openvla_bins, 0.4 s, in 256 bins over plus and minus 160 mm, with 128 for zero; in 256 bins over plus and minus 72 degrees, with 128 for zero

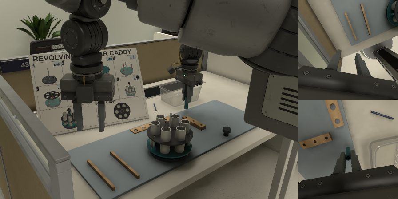R 158 -4 1149, -3 92 39, -57 -34 75, 15. L -137 61 643, -2 92 40, 100 2 1, 40. Base. Camera 1268, 3 -92 -39

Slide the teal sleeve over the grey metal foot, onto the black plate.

119 85 74 128 128 128 12 128 128 128 128 128 128 92 128 128 128
